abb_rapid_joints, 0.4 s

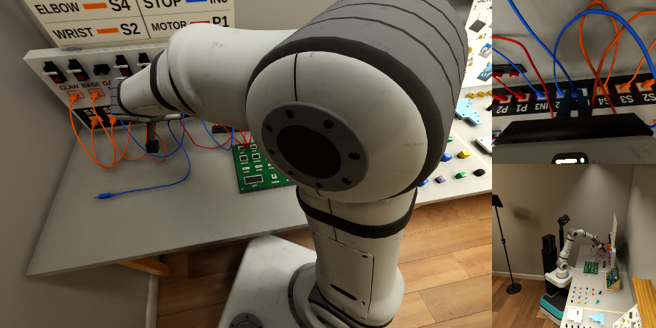R joints -74 18 103 -49 37 79, 327 551 88, 57 33 -75, -49 87 0, 11. Torso joints 278. Base. Head 21 56. Camera -10 176 498, 52 20 -83, 36 -93 0
MoveAbsJ [-73.7,18.3,103.0,-49.2,37.3,78.8], vmax, fine, tool0;
g_MoveTo 10.9;
Set_torso [278.3];
Set_base [0.0,0.0,0.0];
Set_head [20.9,55.9];

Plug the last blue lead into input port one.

MoveAbsJ [-73.6,22.5,100.7,-53.4,34.5,82.0], vmax, fine, tool0;
g_MoveTo 0.0;
Set_base [0.2,0.1,0.0];
